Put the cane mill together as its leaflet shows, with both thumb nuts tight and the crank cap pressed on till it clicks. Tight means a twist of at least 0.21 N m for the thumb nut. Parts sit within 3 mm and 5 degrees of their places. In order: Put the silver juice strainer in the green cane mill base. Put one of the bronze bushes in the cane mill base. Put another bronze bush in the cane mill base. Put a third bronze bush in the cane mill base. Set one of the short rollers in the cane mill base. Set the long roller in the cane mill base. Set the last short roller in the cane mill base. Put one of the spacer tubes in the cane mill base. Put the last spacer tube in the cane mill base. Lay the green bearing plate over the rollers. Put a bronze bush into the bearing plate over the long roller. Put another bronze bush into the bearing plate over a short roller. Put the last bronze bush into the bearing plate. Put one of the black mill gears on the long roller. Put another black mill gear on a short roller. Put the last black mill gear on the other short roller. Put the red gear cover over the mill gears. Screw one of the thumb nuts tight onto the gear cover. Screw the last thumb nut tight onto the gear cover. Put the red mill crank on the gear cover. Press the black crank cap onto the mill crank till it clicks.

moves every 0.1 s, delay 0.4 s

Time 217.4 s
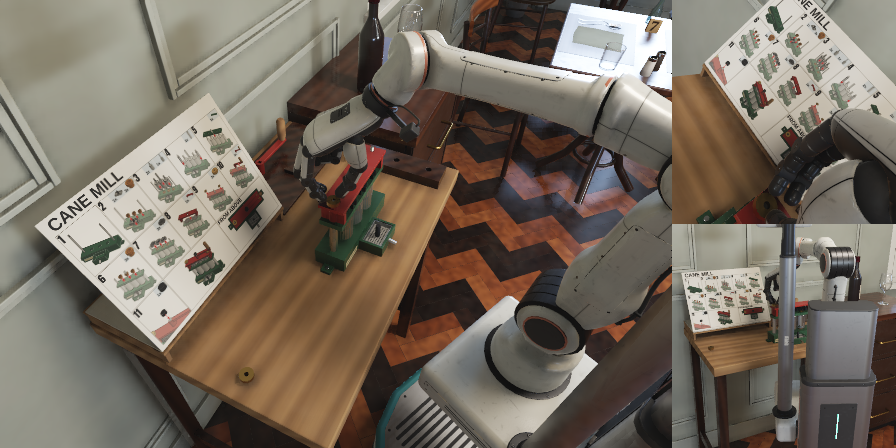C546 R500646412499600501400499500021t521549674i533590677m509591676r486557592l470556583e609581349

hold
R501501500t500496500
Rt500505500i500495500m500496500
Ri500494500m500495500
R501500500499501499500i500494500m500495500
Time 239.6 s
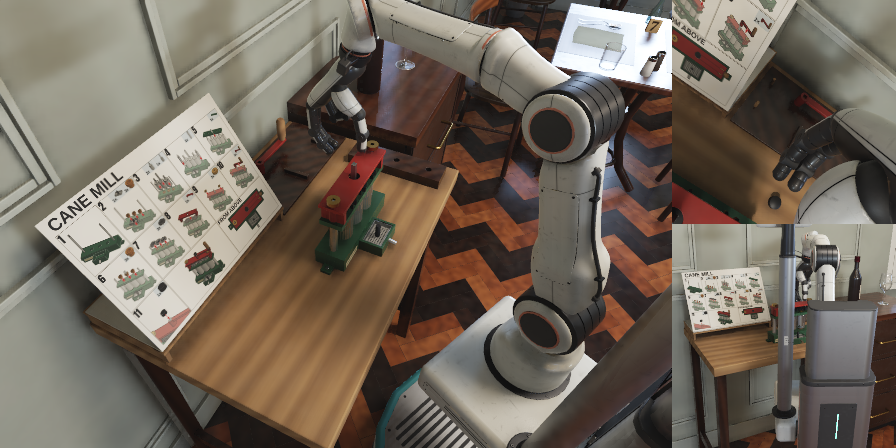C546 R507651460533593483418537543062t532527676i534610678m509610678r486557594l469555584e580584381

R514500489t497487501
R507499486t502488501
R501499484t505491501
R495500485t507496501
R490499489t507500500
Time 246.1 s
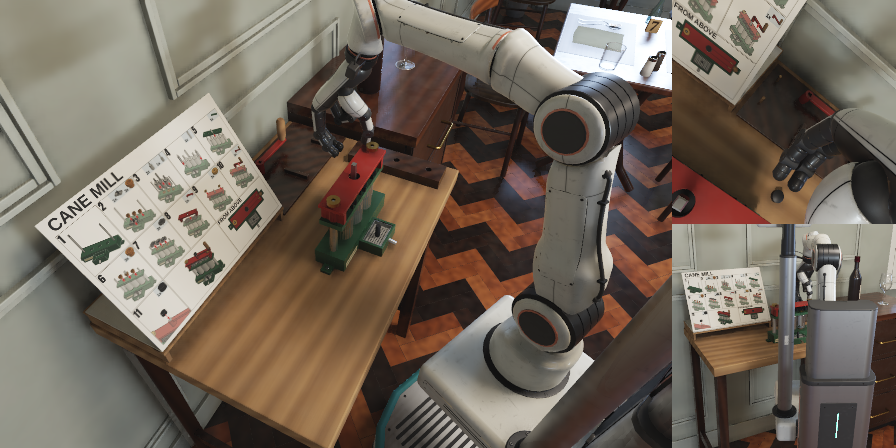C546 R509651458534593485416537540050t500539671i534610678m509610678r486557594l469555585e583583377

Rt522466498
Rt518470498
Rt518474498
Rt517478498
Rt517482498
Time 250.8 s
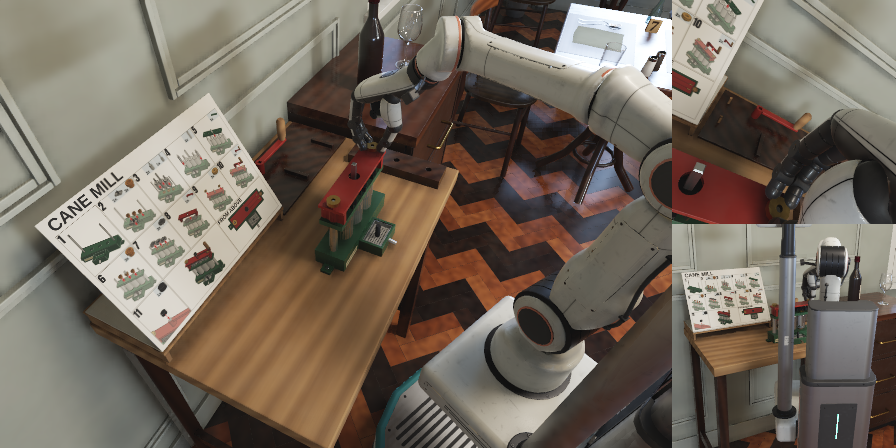C546 R521647454498600501422498562015t516548675i534583677m509585678r486558581l467559572e605580348

R500501500500522500500t517526491i497488496m498484493
R500501500501515500500
Rt518527491l502500500
Rt518527490i496486495m500490495
hold
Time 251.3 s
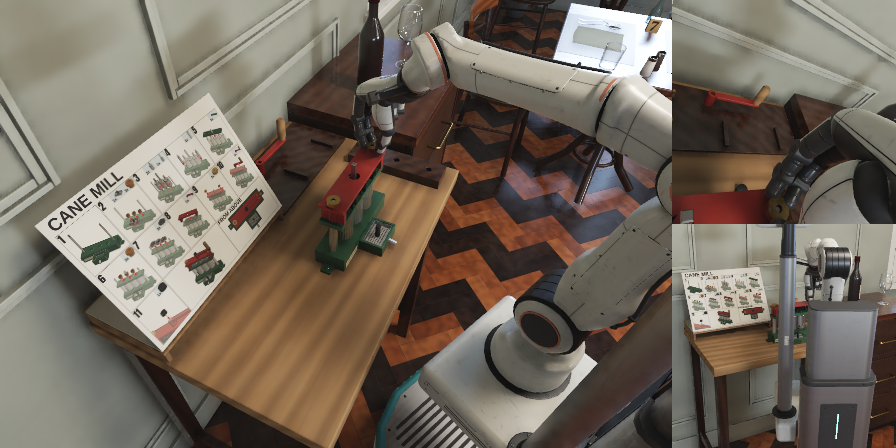C546 R521647454498600502454497589015t514548675i534584677m510586678r486560579l467559572e608581347

Rt514522493i497488496m500493496
Rt506508498i499495499m499497499l501500500
Rt500499500i501500500m499500500l500501500
Rt500499500i501501500m500501500l500501500
R498501499499499500500t501498500i500502500m500502500l501500500
R499500498499490500500t501498500i500503500m500502500
R499499499499480500500t502495500i500505500m500507500r500499502l502499501
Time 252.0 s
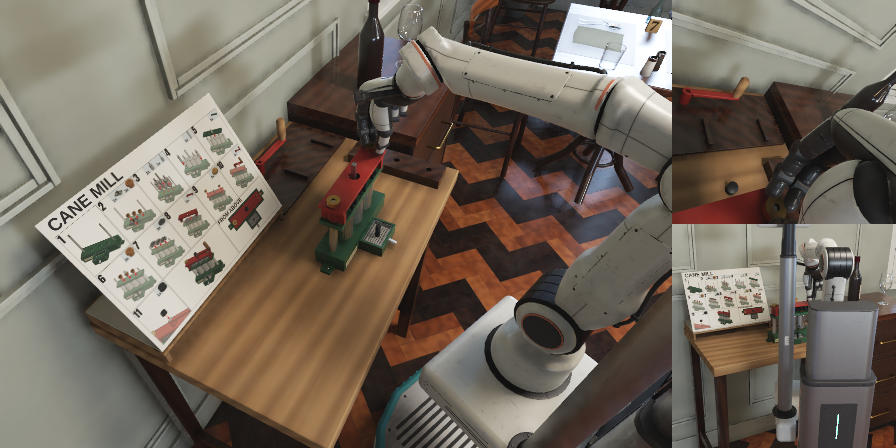C546 R522647454498600503470496595014t515548675i534585678m508582677r486561579l466559572e608581348

R500498499500475500500t505493501i500505500m501509500r500498507l503497506
R501498500500475500500t505496501m501509500r500498505l502498505
R502498500500475501500t504498501i499502500m501504501r500498508l502498508
R501499500500474501500t502500501m500500501r500500505l502499506
R501499501500474501500r500501505l502499505
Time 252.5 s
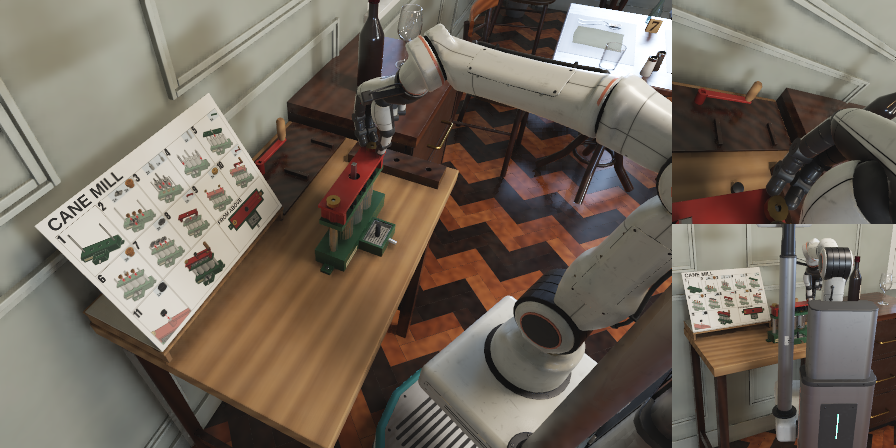C546 R522647454498600502460497592020t515545675i534588678m508585677r485561579l465559572e608581347

R501499501499473501500t501500500r500500503
R501499501499473501500r500500503l501500502
R501500501499471501500r500499502
R501501501499468500500r500499502
R501501501499475500500
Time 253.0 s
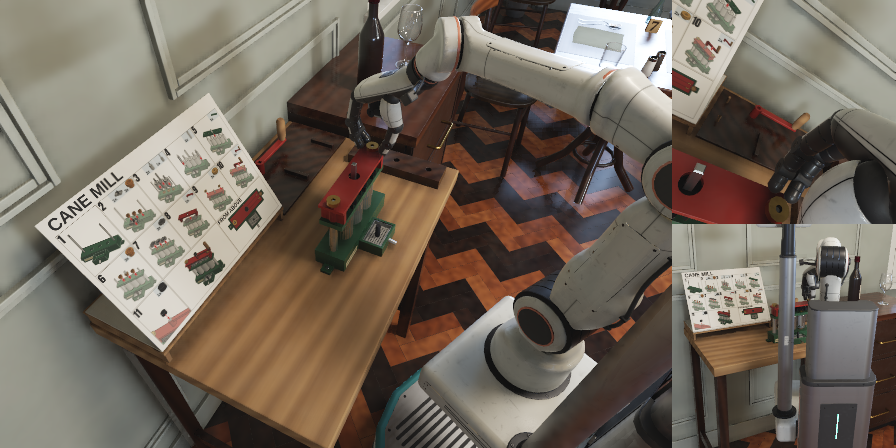C546 R521647454498600502419497559032t520540677i534593678m509593678r485559590l469556583e604580349

hold
R500499500499497500500
hold
hold
R501499499
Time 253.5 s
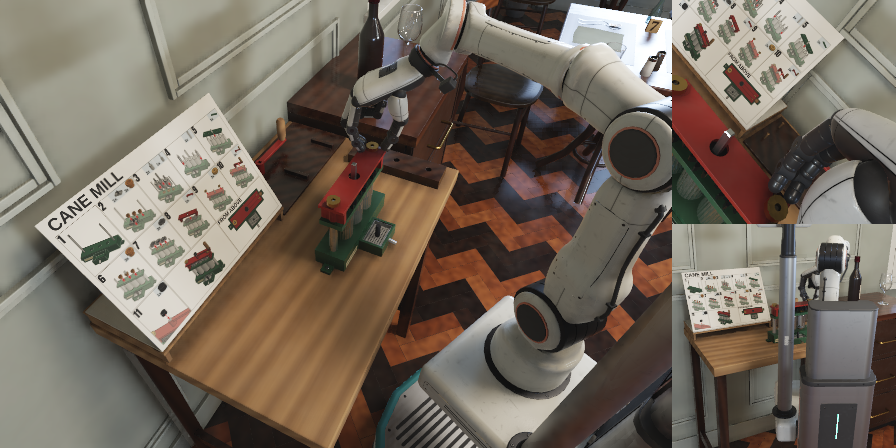C546 R522647454498600502401498511032t521540676i534593678m509593678r486557593l469556585e597579361

hold
hold
R501499499
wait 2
R501500499m500499500
Rt501504500i500495500m500494499
R500500500499501501500
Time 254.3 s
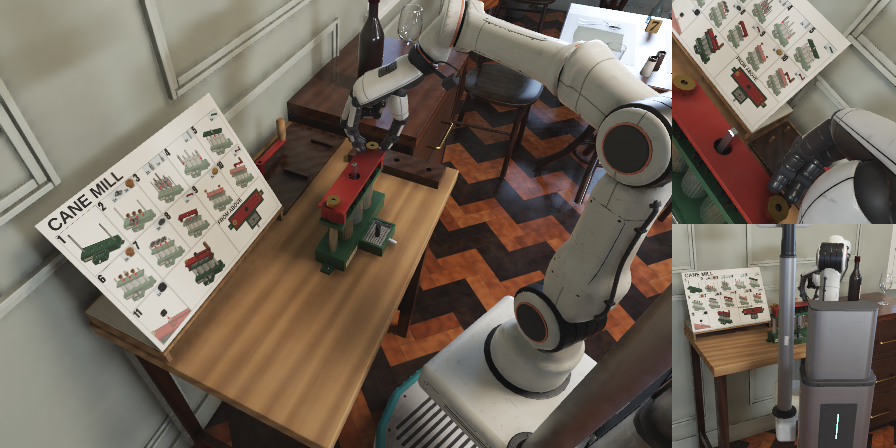C546 R522647454498600501400498508032t521540676i534593678m509593678r486557594l470556585e597579362

R500500500t500504500i500495500m500495500
Rt500504500i500495500m500496500
Ri500498500m500496500
Rt500504500i500500499m500501500
Rt500501500i500498500m500499500
Rt501511497i499493498m500494497r500500498l502500498
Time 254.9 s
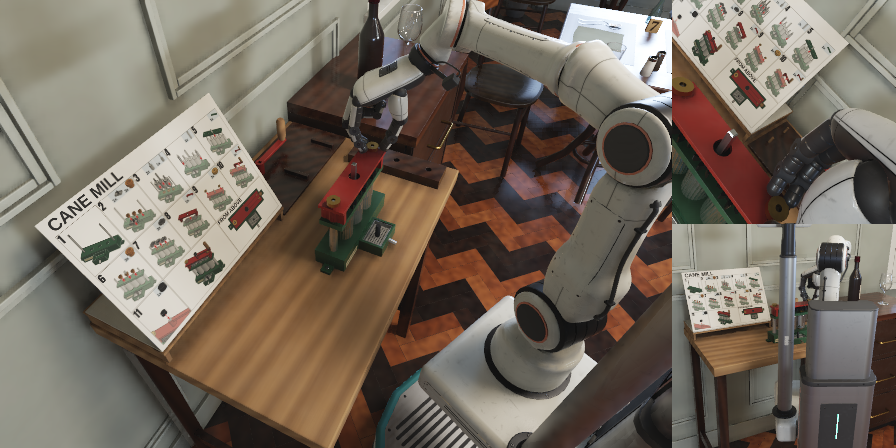C546 R522647454497600500400497509024t521543676i534588678m508587678r486557594l469556585e597579362

Rt502521493i498487496m500488495r500500496l502501496
Rt503528490i497484495m500485494r500500496
R501501500m499486494r500500496l501501496
R501502500500502500500r500500496l501501497
R501502499500510500500r500500496l501501497
R501502499501519500500r500501496l501501497
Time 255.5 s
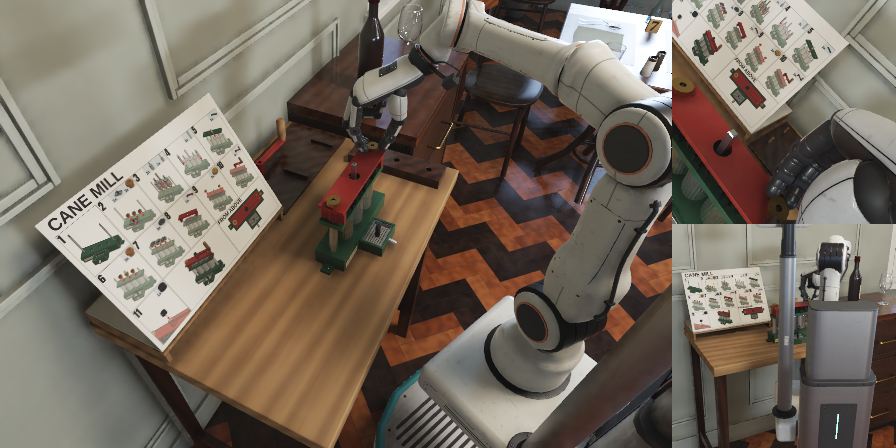C546 R522647454497600500400497509018t521546676i534586678m509586678r486557592l469556583e597579362

R501502500501523500500t505527491m500486494r499501496l501501497
R501502500501524500500
R501501500501525500500t509527490r499501496l501501497
R501502500501526500500
R501502501501525500500t512527491m499482493r500502497l501501497
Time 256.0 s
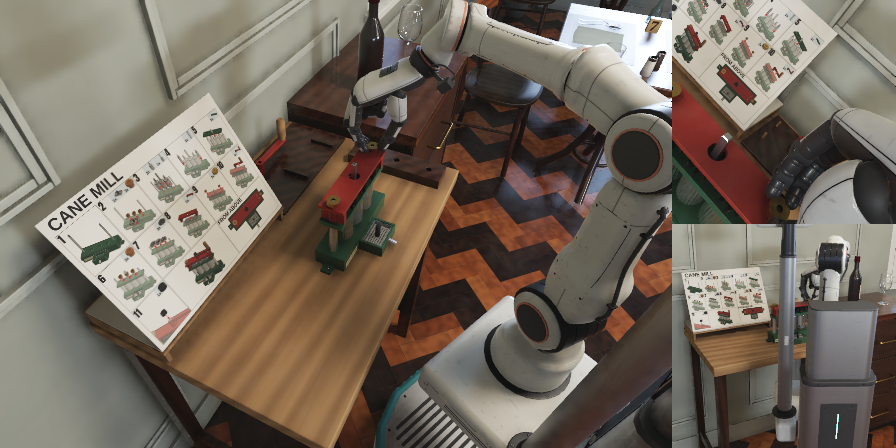C546 R522647454497600500403497523016t518547676i534584678m508586678r487557586l468558578e598579358

R502502501501525499500
R502502501501525499500i498491497m498481492l501500499
R502502501501523500500t510526491i498491496m498480491r499502499
R502501501500515500500
hold
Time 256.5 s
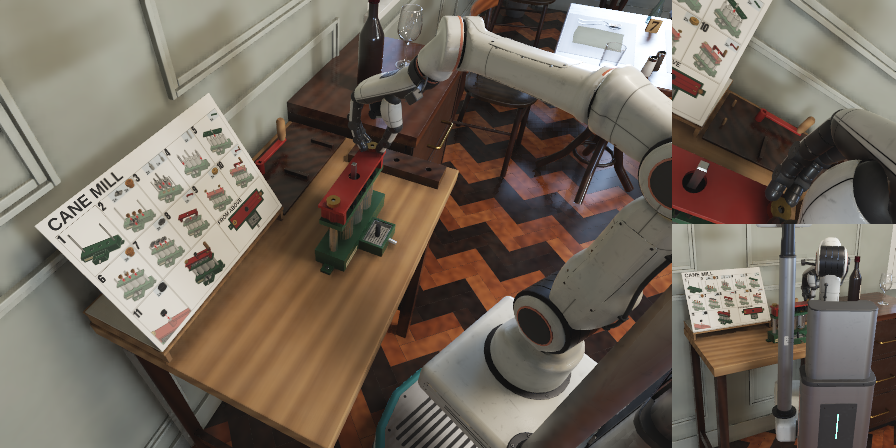C546 R521647453497600501423497563015t518548675i533581677m509588678r486558581l467559574e604580348

Rt513526491r499502499
hold
Rt511520494i498493498m499486494
Rt504507498i499498499m500495498r499500500l501500500
Rt500499500i500501500m500501500r500499500l500500501
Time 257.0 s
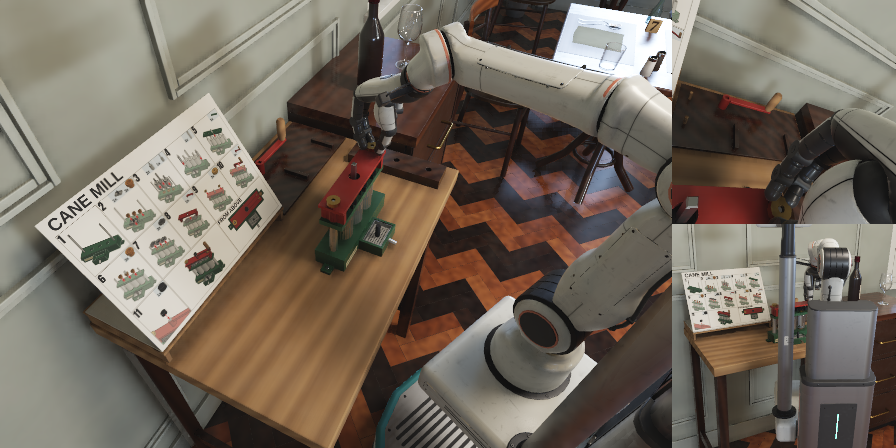C546 R521647453497600502445497583014t516548675i534581677m509587678r486560580l467559573e608581346

Rt500499500i500501500m500501500l500500501
Rt500498500i500502500m500502500l501500500
Rt501498500i500502500m500502500
R502500501t502494501i500507500m500505500r500499502l502499501
R501494501t504490501i500511500m500506500r500498508l502498505
R497487501501500500500t505490501i499512500r499499509l502499506
R485486503501498500500t503496501i498507501m500502500r500499508l502499504
R471490506501495501500i499501501r500500506l501500502
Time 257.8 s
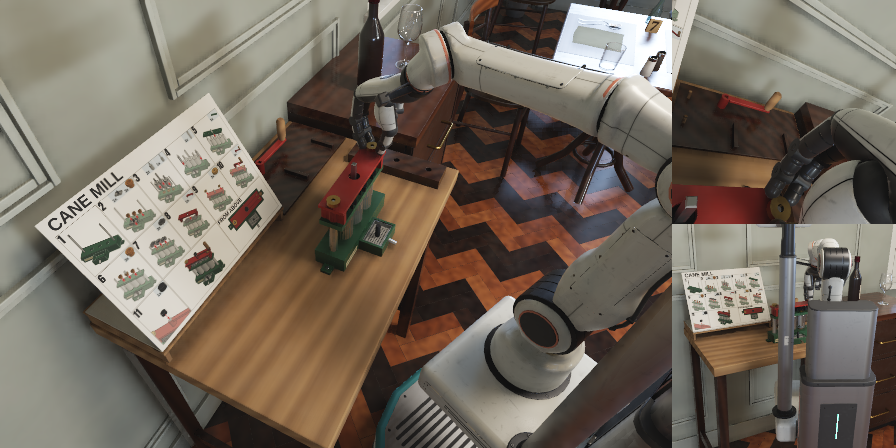C546 R521647453497600502445497584020t516546675i535585677m509590678r486559579l466559573e608581346

R458501512502492502500t501501500r500499504l501500502
R451511517503490502500m500499499r500500503l501500502
R450520520503489503500t501500500r500500502l501500502
R452525522503489503500l500500502
R454528523503488504500l500500502
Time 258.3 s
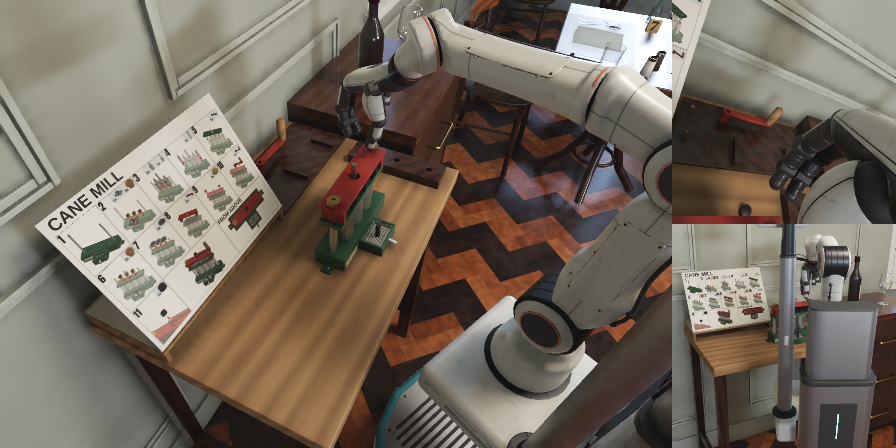C546 R512642456497600503441495581037t520537677i534596678m509596678r486557591l469557579e605580350

R454529523502488504500
R454528523502488505500l501499501
R454527523503488505500l501499501
R454527523503489505500
R455526522502489505500l500499501
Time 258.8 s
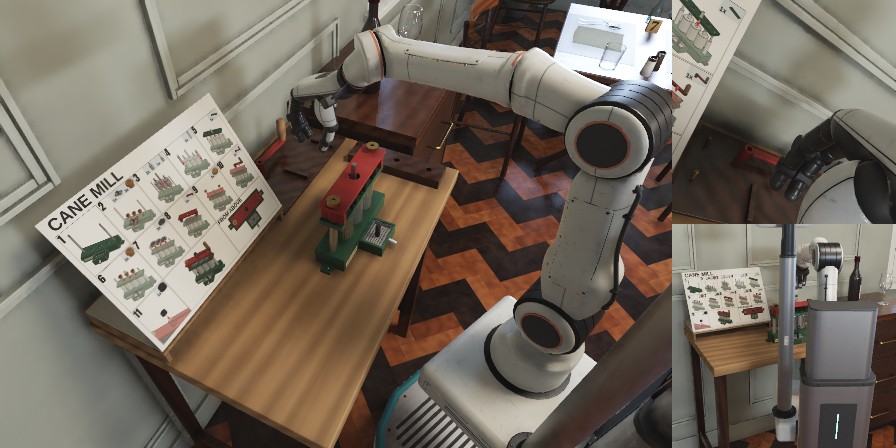C546 R485654468494600506425491566036t521538677i534595678m509595677r486557593l469557582e589580369

R460525519502490505500
R467523516502492505500
R479519510502495504500l501500501
R490515505501498503500
R497507502
